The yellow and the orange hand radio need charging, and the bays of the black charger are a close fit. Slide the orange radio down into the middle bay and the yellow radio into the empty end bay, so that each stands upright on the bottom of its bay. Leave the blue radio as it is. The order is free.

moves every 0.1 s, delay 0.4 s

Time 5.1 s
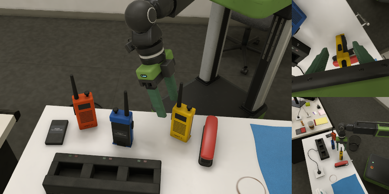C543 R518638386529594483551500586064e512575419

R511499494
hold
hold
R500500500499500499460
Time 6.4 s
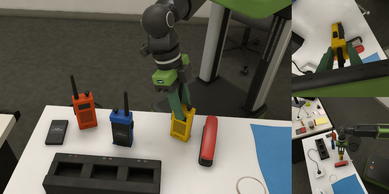C543 R527638381530594482551500586033e519575415

hold
R500498500
R500491500e501491500
R500482499e500482500
R500472500e499475501
R500466500e497472502
R500463500e497470503
R500465500e498470502
R500471500e502471499
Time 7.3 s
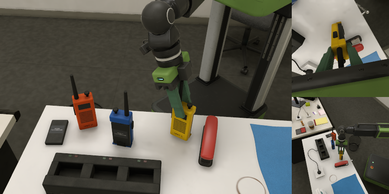C543 R527634381530594482551500586033e519571415

R500480500e503479499
Re502489499
hold
hold
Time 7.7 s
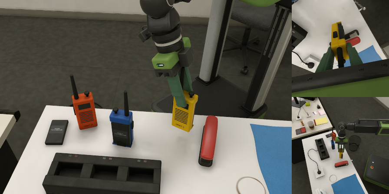C543 R527623381531593482551500586033e519561415

R497500496500508500500
R494500490500517500500
R490500483500528500500
R487500478500536500500
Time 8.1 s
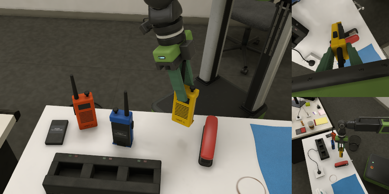C543 R527621381530594482551500586033e519558415

R484499476500541500500
R483499475499543500500
R483499475499544500500
R483500476499544500500
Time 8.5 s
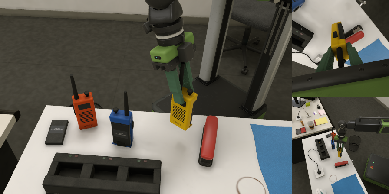C543 R525621377524594476571500570033e520558415

R482500476499544500500
R482499476499544500500
R482499477499544500500
R483499477500544500500
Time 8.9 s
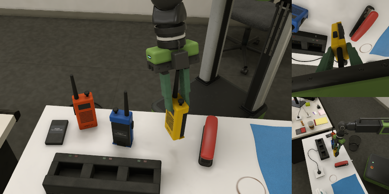C543 R519621368509594467596500527033e524558413

R483499478500544500500
R483499478500544500500
R483499479499544500500
R484499479499544500500
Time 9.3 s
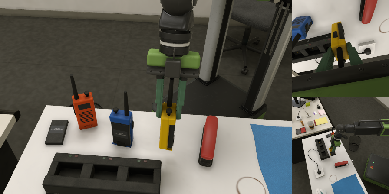C543 R513621360490594467596500472033e529558406

R484500480499544500500
R485500480499544500500
R484500480499544501500
R485499480500543501500
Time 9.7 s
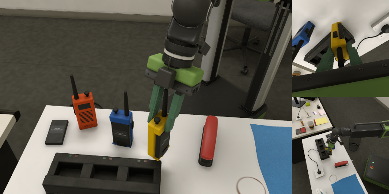C543 R507621353476594476571500429033e532558394

R486499481500541500500
R488499483500537500500
R490499487499530500500
R493499491499522501500
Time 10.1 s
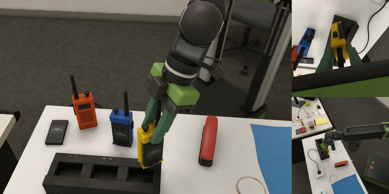C543 R502621346466594490528500404033e533558378

R496499495499513501500
hold
R500500499500502500500
hold
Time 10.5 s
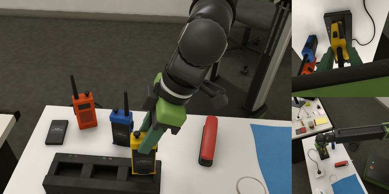C543 R499621342465594502495500400033e530558365

hold
hold
R499500502
R498500503
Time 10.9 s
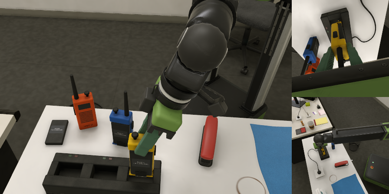C543 R499621341465594503492500400033e530558363

R497500502
R498500501
hold
hold
hold
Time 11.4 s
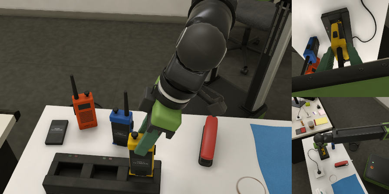C543 R498621342465594503492500400033e530558364

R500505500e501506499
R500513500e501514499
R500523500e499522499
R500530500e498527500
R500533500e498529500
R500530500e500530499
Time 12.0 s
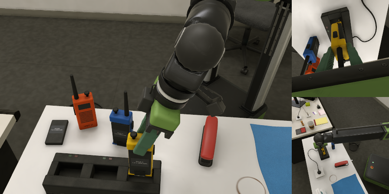C543 R498622342465594503492500400033e529559364

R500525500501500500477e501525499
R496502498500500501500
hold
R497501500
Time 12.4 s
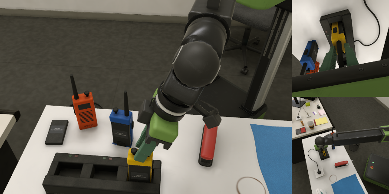C543 R499629342465594503492500400024e529567364

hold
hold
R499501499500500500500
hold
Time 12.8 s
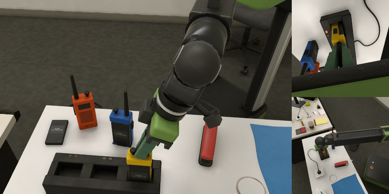C543 R498629342465594502492499400010e529567364

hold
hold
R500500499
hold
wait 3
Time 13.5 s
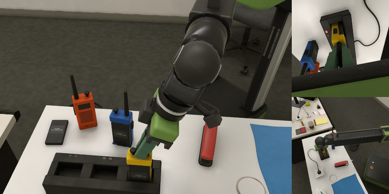C543 R498629342465594503492500400010e529566364

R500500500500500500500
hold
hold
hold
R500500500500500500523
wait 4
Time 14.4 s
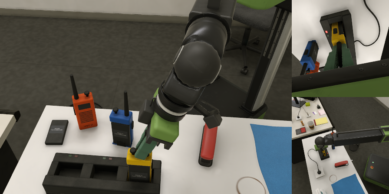C543 R498629342465594503492500400011e529566364

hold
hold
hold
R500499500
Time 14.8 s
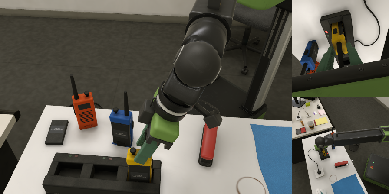C543 R498629342465594503492500400033e529566364

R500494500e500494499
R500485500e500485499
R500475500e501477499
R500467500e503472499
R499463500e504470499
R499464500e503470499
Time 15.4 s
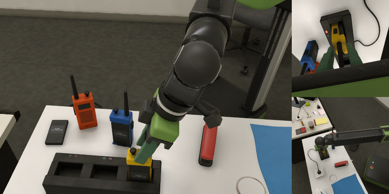C543 R498628342465594503492500400033e529565364

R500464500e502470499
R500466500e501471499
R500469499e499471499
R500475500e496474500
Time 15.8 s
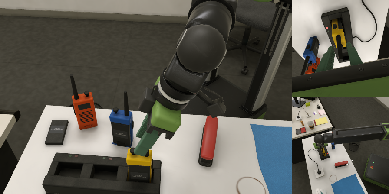C543 R498619342464593503492500400033e530555364

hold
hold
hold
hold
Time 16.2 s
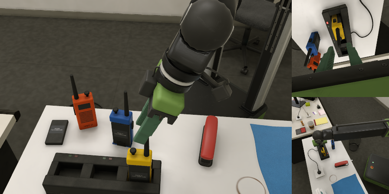C543 R498608342465593503492500400033e530545364

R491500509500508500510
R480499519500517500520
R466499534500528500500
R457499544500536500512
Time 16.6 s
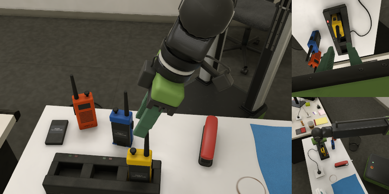C543 R498606342465594503492500400033e529543364

R452500551501541501500
R451499553501544501510
R450499553501545501500
R451499552501544500510
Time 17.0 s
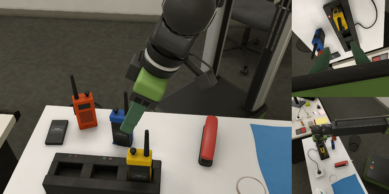C543 R487606353468594513461500408063e521543367

R454499549501542500500
R459499545501538500500
R467499536501530501500
R476499526501522500500
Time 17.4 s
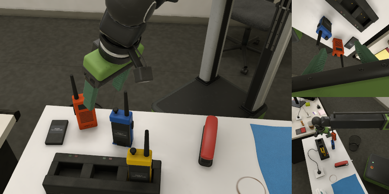C543 R473606368476594526425500433084e500543372

R486499515501513500500
hold
hold
hold
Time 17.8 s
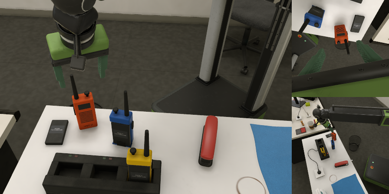C543 R461606381489593534405500468084e483543379

hold
R500502500
R500507500e501507500
R500514500e501514500
R500523500e500521501
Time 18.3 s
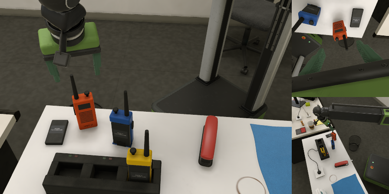C543 R459606382490593535404500471084e480543380

R500530500e500526503
R500536500e499529504
R500536500e500530504
R500536500e500530503
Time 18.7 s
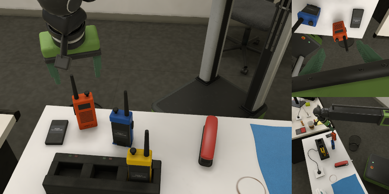C543 R459609382490593535404500471084e480547380

R500534500e500529500
R500534500e500529500
R500534500e500529500
R500534500e500529500
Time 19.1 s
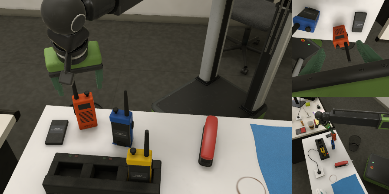C543 R460621382490594533404500471084e480557381

R500534500e500529500
R500531500e501529498
R500526500e501527496
R500517499e501518496
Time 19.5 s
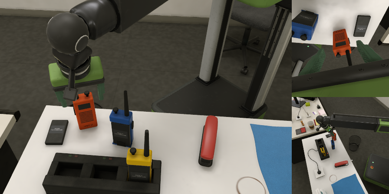C543 R460630382490594534404500471084e480567381

hold
hold
hold
R498499506
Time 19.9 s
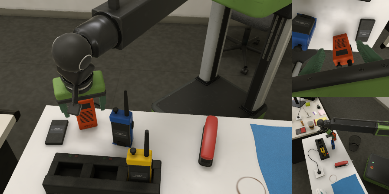C543 R460638382490593535404500471084e480576380

R496500513500499500500
R493500521
R492500525500499501500
R493500524
R494500519
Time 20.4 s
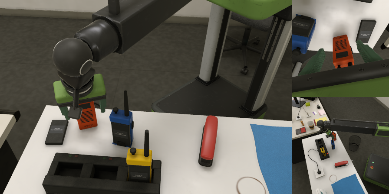C543 R459639383490593535404500471084e480576381

R497500511
hold
hold
R500500500500500500460
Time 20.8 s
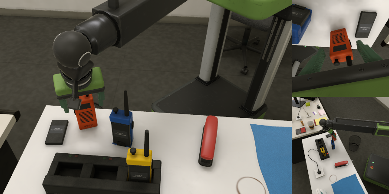C543 R457639391489593535405500470084e479576388

R500500500500500500460
R500500501500500500460
R500500501500500500460
R499500501500500500460
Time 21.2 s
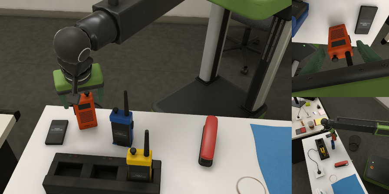C543 R456639392489593535405499470084e479576389

R499500500501500500490
R500500500501500500490
R500500500500500500490
hold
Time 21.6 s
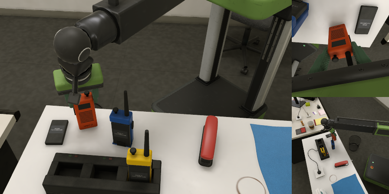C543 R456639393488593535405499470056e479576390

hold
hold
hold
hold
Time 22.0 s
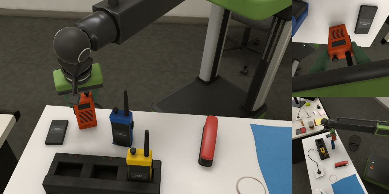C543 R456639393488593535405499470056e479576390

R500497500
R500491500e500491499
R500482500e500482499
R500472500e500476497
R500465500e500472495
R500463500e501470494
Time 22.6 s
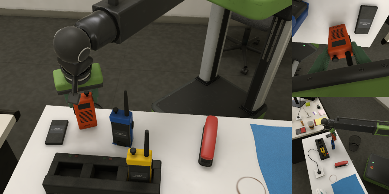C543 R456638393489593535405499470056e479576390

R500465500e500470497
R500471500499500499500e499471501
R500480500e499480503
hold
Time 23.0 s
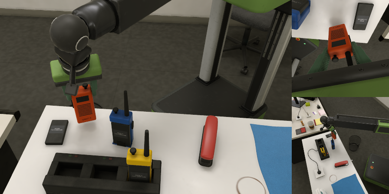C543 R456629393488593536405499470056e479567389

hold
hold
R501500495500492500500
R502500489500483500500
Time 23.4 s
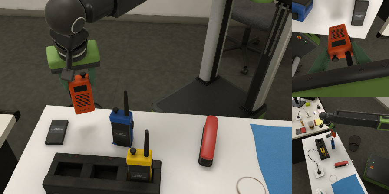C543 R456622393489593535405500470056e478559389

R505500481500471500500
R506499477500463500500
R507499474500458500500
R508500472500456500500
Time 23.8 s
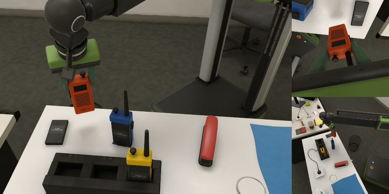C543 R457622391485593534408500460056e480559389

R509500471500455500500
R508500471500455500500
R509500471500455500500
R510500471500455500500
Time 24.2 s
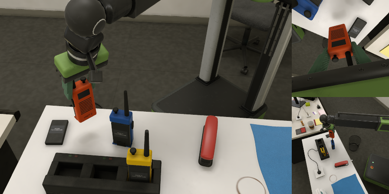C543 R459622383473593525432500427056e490559388

R510500471500455500500
R510500471500455500500
R511500471500455500500
R512500471500455500500
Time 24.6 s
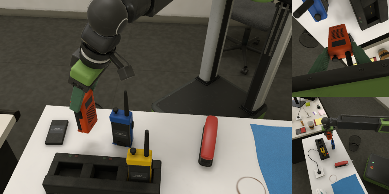C543 R462622374465593509477500403056e498559389

R512499471500455500500
R513499471500455500500
R513499471500455500500
R513500472500455500500
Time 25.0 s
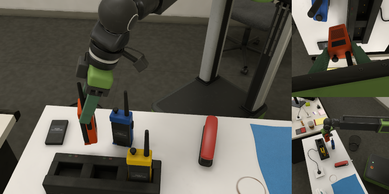C543 R465622364465593490528500404056e501559392

R513500472500455500500
R513500474500455500500
R513499475500458500500
R512499478499462499500
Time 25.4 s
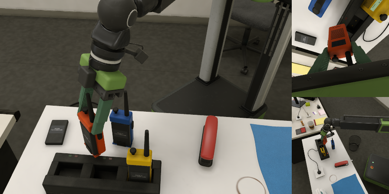C543 R470622354475593475571500430056e499559393

R510499482500469500500
R508500487500477500500
R505499492500486500500
hold
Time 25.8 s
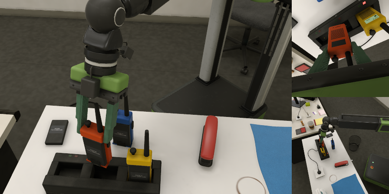C543 R474622346490593466596500471056e494559390

hold
hold
hold
hold
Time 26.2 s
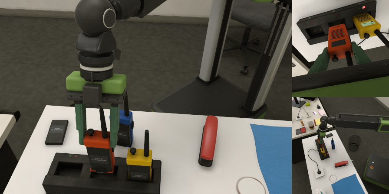C543 R476622342497593464600500492056e491559388

hold
R500501500
hold
R500502500
R500502501
R500503501
R500503501
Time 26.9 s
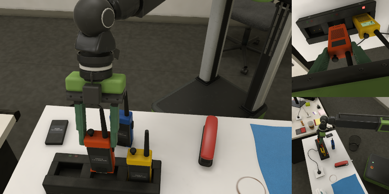C543 R476622342497593464600500492056e491559388

R500504500
R500504500
R500505500
R500505500
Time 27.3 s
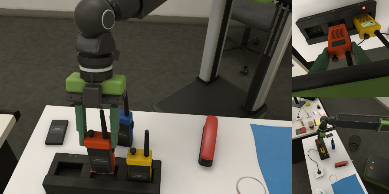C543 R476623343497593464600500492056e491560388

R500505500
R500505500e500507501
R500506500e500507502
R500506500e500508501
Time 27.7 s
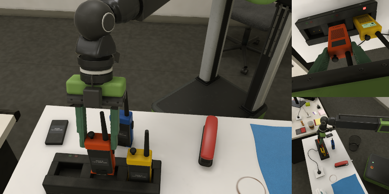C543 R476624343497593464600500492056e491562388

R500506501e500508502
R500506501e500508502
R500507501e500508502
R500507500e500508500
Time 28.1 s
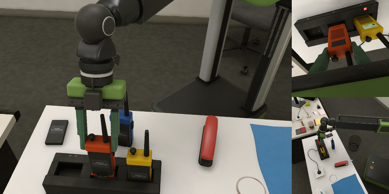C543 R476627342497593464600500492056e491564388

R500507500e500508501
R500506500e500508500
R500506500e500508501
R500506500e500508501
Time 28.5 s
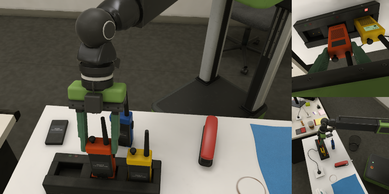C543 R476628343497593464600500492056e491566388

R500506500e500508501
R500506500e500507501
R500506500e500507501
R500506500e500507501
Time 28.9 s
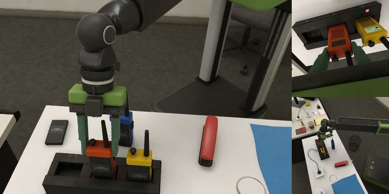C543 R476631343497593464600500492056e491568388

R500505501e501506501
R500504501e501506501
R500504501e501505501
R500504500e500505501
